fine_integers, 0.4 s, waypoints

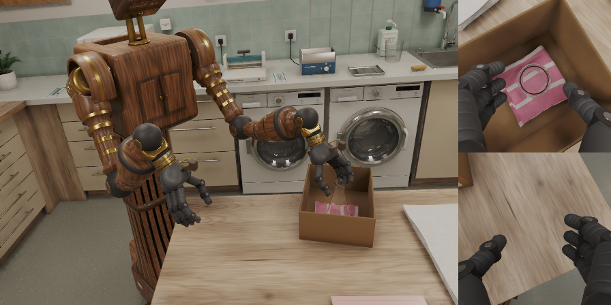R 639 -220 225, 49 21 -85, 40 -92 0, 75, tips 0 -47 145, 23 45 146, 0 46 146, -23 45 147. L 766 225 140, 53 -1 -85, -2 -100 0, 75, tips 0 47 145, 23 -45 146, 0 -45 146, -23 -45 147. Camera 1355 -664 827, -69 55 -47, 65 75 -9
63891,-22023,22546,-28545,-5902,-8220,7486,0,-4675,14475,2303,4532,14650,0,4581,14616,-2303,4508,14674,76598,22487,13970,30200,-322,8620,7463,0,4696,14491,2303,-4519,14644,0,-4537,14643,-2303,-4495,14660

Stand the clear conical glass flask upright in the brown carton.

63912,-22034,22522,-28544,-5903,-8219,7526,0,-4710,14464,2303,4529,14589,0,4656,14604,-2303,4456,14638,72597,22518,23462,30201,-322,8619,7466,0,4773,14458,2303,-4558,14644,0,-4591,14636,-2303,-4534,14660
